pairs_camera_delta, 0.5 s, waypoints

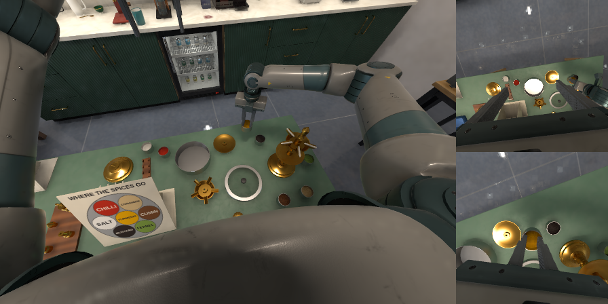R 98 -145 774, 0 50 87, 97 22 -13, 27. L -218 -390 482, 0 50 87, 98 -18 11, 128. Base. Head -12 60. Camera 763, 0 -50 -87

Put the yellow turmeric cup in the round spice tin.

R: position x=-120 y=+43 z=-25 rotation rx=+0.1 ry=+1.0 rz=+2.1 grip=+6 | L: position x=+0 y=+0 z=+0 | base forward=+0 left=+0 turn_left=+0.0
